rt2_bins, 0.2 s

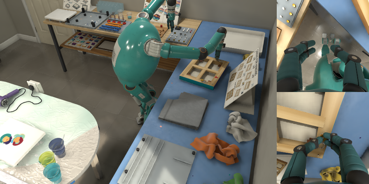R 620 -120 864, 0 -1 -100, 47 89 -1, 2, tips 0 -9 145, 12 9 147, -12 11 147. L 292 138 1052, 1 1 -100, -1 -100 -1, 40, tips 0 29 146, 12 -28 147, -12 -28 147. Base. Camera -265 -1660 2027, 9 74 -67, 98 -19 -7

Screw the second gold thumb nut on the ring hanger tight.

0 128 128 128 128 128 122 255 128 128 128 128 128 128 128 128 128 128 128 128 128 128 128 173 128 128 128 128 128 128 128 128 128 128 128 128
